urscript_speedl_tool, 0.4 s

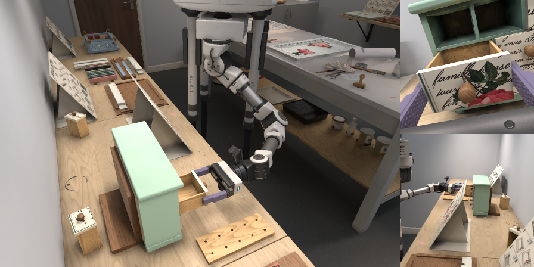R -7 586 593, -90 0 -44, -44 0 90, 100. Base. Camera 718, 0 55 83, 100 0 0

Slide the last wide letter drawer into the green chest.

speedl(in_tool([0.004, 0.003, 0.030, 0.00, 0.00, 0.00]), a=5)
rq_move(45)
set_base([0.000, 0.000, 0.000])
